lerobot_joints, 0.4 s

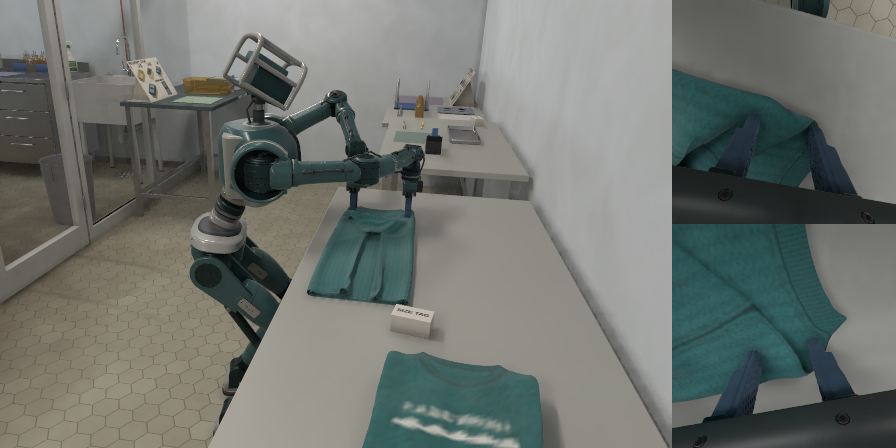R joints 89 -7 -91 48 89 -91 -113, 541 54 815, 0 -5 -100, 20 98 -5, 45. L joints 115 33 -119 123 101 -64 71, 352 100 816, 0 -5 -100, 20 98 -5, 45. Torso joints 258. Base. Camera 159 -1699 1468, 7 93 -37, 100 -6 3
{"right_j1.pos": 89.3, "right_j2.pos": -7.3, "right_j3.pos": -91.4, "right_j4.pos": 47.8, "right_j5.pos": 89.1, "right_j6.pos": -91.1, "right_j7.pos": -113.4, "right_grip.pos": 41, "left_j1.pos": 114.5, "left_j2.pos": 33.1, "left_j3.pos": -118.7, "left_j4.pos": 122.9, "left_j5.pos": 100.9, "left_j6.pos": -64.3, "left_j7.pos": 70.8, "left_grip.pos": 41, "t1.pos": 258.5, "forward.pos": 0.0, "left.pos": 0.0, "turn_left.pos": 0.0}

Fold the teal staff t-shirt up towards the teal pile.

{"right_j1.pos": 89.0, "right_j2.pos": -6.7, "right_j3.pos": -91.4, "right_j4.pos": 48.2, "right_j5.pos": 89.0, "right_j6.pos": -90.9, "right_j7.pos": -113.4, "right_grip.pos": 31, "left_j1.pos": 114.1, "left_j2.pos": 32.7, "left_j3.pos": -118.7, "left_j4.pos": 122.7, "left_j5.pos": 100.7, "left_j6.pos": -64.0, "left_j7.pos": 71.0, "left_grip.pos": 31, "t1.pos": 257.8, "forward.pos": 0.0, "left.pos": -0.2, "turn_left.pos": 0.0}
